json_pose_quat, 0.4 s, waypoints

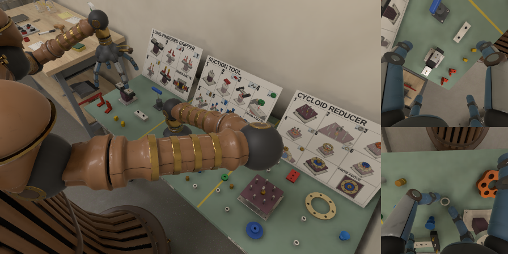R 483 -47 28, -1 0 -100, 60 80 -1, 36, tips 0 -28 178, 144 0 159, 0 27 178, -144 0 159. L 449 447 213, 0 0 -100, 0 -100 0, 195, tips 0 110 179, 110 0 179, 0 -110 179, -110 0 179. Base. Camera 184 -621 900, 37 57 -73, 81 -59 -6
{"right": {"position": [0.483, -0.047, 0.028], "rotation": [0.003, -0.314, -0.949, 0.003], "gripper": 0.036, "thumb": [0.000, -0.028, 0.178], "index": [0.144, 0.000, 0.159], "middle": [0.000, 0.027, 0.178], "ring": [-0.144, 0.000, 0.159]}, "left": {"position": [0.449, 0.447, 0.213], "rotation": [0.001, -1.000, 0.000, 0.001], "gripper": 0.195, "thumb": [0.000, 0.110, 0.179], "index": [0.110, 0.000, 0.179], "middle": [0.000, -0.110, 0.179], "ring": [-0.110, 0.000, 0.179]}, "base": [0.000, 0.000, 0.000]}

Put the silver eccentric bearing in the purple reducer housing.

{"right": {"position": [0.483, -0.047, 0.018], "rotation": [0.001, -0.315, -0.949, -0.001], "gripper": 0.038, "thumb": [0.000, -0.029, 0.179], "index": [0.146, 0.000, 0.157], "middle": [0.000, 0.029, 0.179], "ring": [-0.146, 0.000, 0.158]}, "left": {"position": [0.449, 0.447, 0.214]}}
